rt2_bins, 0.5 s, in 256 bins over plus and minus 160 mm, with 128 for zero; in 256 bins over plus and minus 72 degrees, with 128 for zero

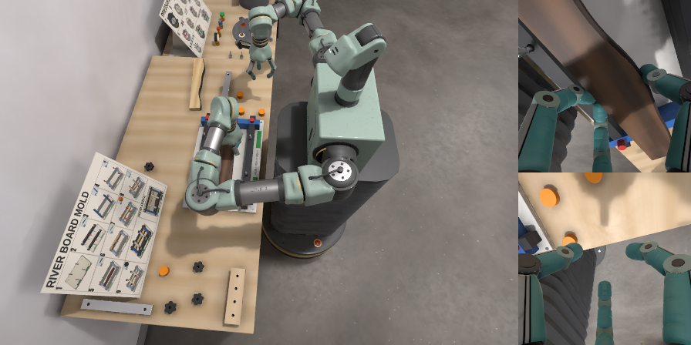R 293 -357 165, 0 0 -100, -72 -70 0, 56, tips 0 -36 146, 31 18 147, -31 18 146. L 382 2 117, 1 0 -100, 100 -4 1, 41, tips 0 51 146, 6 -15 141, -13 -14 142. Base. Camera 228 521 1002, 4 -43 -90, -100 -7 -1

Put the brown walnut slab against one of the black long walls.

0 128 128 128 128 128 128 155 128 128 128 128 128 128 128 128 128 129 128 114 128 128 127 207 128 128 128 128 128 128 128 128 128 128 128 128
